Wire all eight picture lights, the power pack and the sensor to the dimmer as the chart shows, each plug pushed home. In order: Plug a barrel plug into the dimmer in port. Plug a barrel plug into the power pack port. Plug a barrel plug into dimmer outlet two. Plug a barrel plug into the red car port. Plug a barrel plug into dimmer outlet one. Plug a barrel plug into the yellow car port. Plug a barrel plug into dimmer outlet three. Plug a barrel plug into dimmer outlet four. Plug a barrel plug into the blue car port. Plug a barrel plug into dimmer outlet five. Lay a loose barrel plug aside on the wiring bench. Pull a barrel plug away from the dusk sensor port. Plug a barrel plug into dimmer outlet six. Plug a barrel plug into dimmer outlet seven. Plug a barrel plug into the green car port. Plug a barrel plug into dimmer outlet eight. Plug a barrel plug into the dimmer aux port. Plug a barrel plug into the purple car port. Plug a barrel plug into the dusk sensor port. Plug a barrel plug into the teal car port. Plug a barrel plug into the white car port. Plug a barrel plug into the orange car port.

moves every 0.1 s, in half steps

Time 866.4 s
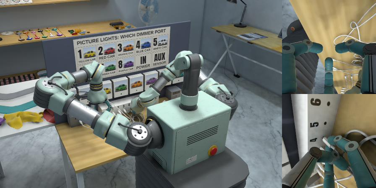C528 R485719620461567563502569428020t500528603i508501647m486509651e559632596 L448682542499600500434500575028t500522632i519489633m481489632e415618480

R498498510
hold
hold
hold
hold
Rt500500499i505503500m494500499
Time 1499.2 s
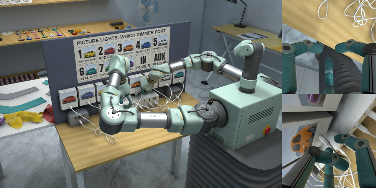C528 R497697636454577545524560424031t500529602i518510646m482511646e593637613 L476671546499599517497483598028t500522633i519489632m481489632e475641472

R523462481
R529452474
R541440464498500500500
R552430454496498499500
R563430449494496499500
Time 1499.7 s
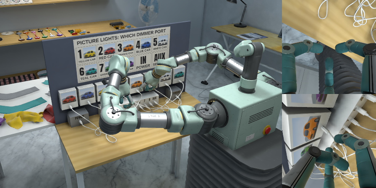C528 R504685629454577544525559423031t500529602i518510646m482511646e599627615 L476671546499599517497483598028t500522633i519489632m481489632e475641472

R570434446493496496500
R574438445491494496500
R574438445489492495500e555442509
R574438445487492495500
R572440445487492495500
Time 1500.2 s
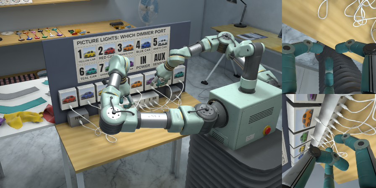C528 R520671617454581536530552420031t500528602i518510646m482511646e612613618 L476671546499599517497483598028t500522633i519489632m481489632e475641472

R573440443487492495500
R573442443489492495500
R573442441489492495500
R573444443489492493500
R565452449489492493500
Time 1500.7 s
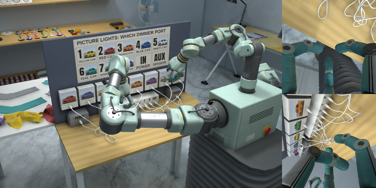C528 R537659604455586526537544418031t500529602i518510646m482511646e625603619 L476671546499599517497483598028t500522633i519489632m481489632e475641472

R553462459491494496500
R533476475
R515488487496498499500
hold
hold
